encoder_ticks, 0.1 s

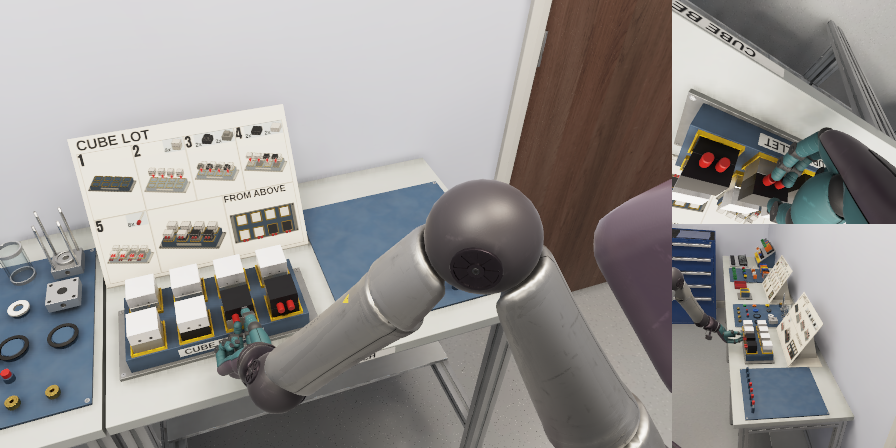R joints -46 36 10 108 -106 38 -27, 510 353 892, 100 1 0, -1 28 -96, 17, tips 15 31 124, 24 63 126, 6 64 125, -10 40 66, -21 40 59. Torso joints 586. Base. Camera -90 369 1602, 72 -22 -65, -31 -95 -2
1523,2453,2157,3277,837,2483,1736,17,15,31,124,24,63,126,6,64,125,-10,40,66,-21,40,59,586,0,0,2048

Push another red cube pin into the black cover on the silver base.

1524,2455,2156,3274,842,2484,1733,18,15,31,124,24,63,126,6,64,125,-10,40,66,-21,40,59,586,0,0,2048
